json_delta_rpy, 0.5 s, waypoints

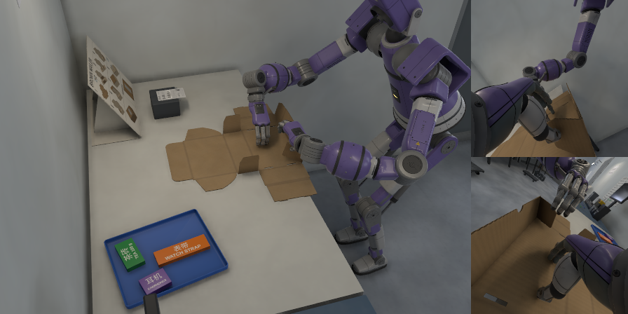R 544 -68 17, 1 -1 -100, 8 100 -1, 63, tips 15 8 124, 21 85 125, 4 86 125, -12 86 122. L 484 60 86, 3 -57 -82, -3 82 -57, 56, tips 14 -11 124, 21 -82 126, 4 -82 125, -12 -83 122. Base. Camera 1015 1231 1063, -21 -74 -64, -96 27 0

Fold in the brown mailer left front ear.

{"right": {"position": {"x": -2.6, "y": -2.7, "z": -9.2}, "rotation": {"roll": -1.5, "pitch": 0.7, "yaw": 0.1}, "index": {"index_x": 0.0, "index_y": 0.0, "index_z": 1.0}, "middle": {"middle_x": 1.3, "middle_y": -0.9, "middle_z": 1.4}, "ring": {"ring_x": 0.0, "ring_y": 0.2, "ring_z": 0.0}}, "left": {"position": {"x": -45.9, "y": -35.3, "z": -12.7}, "rotation": {"roll": 6.4, "pitch": 0.4, "yaw": -5.8}, "grip": 0.55, "thumb": {"thumb_x": 1.2, "thumb_y": -2.8, "thumb_z": 0.0}, "index": {"index_x": -0.1, "index_y": -0.1, "index_z": -0.2}, "middle": {"middle_x": -0.1, "middle_y": -0.2, "middle_z": -0.3}, "ring": {"ring_x": 0.0, "ring_y": 0.1, "ring_z": 0.0}}}
